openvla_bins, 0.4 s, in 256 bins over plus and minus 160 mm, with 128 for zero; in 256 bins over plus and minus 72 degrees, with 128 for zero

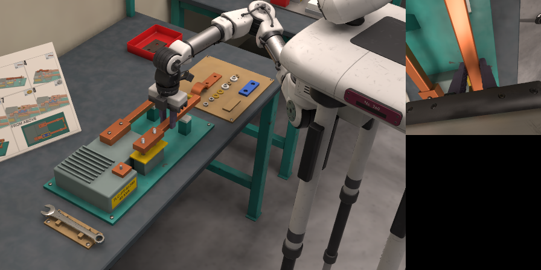R -107 -39 1745, -3 77 64, 84 37 -39, 24. Base. Camera 2044, 5 -77 -63

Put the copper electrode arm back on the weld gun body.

127 142 140 128 128 128 0 128 128 128
